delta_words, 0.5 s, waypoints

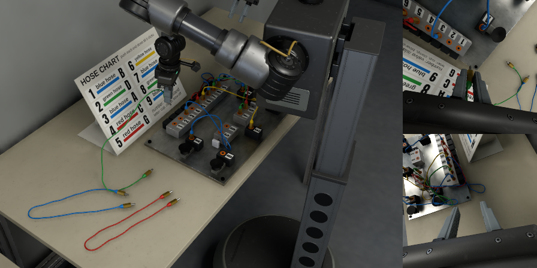R 150 988 1795, -38 82 -44, -75 0 66, 40. L -97 1034 1334, -6 100 2, -24 0 -97, 13. Base. Camera 1232, 1 67 74, 100 -1 0

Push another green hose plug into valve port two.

R up 1 L right 39 down 25 away 62 tipaway 10 cw 19 tipleft 23 close 13 B500500500
